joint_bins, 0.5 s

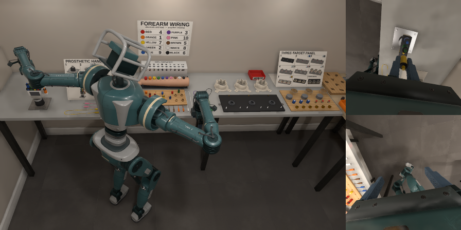R joints 108 91 -102 136 -86 95 -90, 290 -343 1022, 0 0 -100, -71 -70 0, 110. L joints 87 138 -85 68 -89 94 -119, -79 739 1028, 0 0 -100, 76 65 -1, 17. Torso joints 430. Base. Camera -681 -781 2120, 60 38 -71, 58 -81 6

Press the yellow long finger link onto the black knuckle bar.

128 128 128 128 128 128 128 255 131 128 122 129 127 124 129 0 128 128 128 128
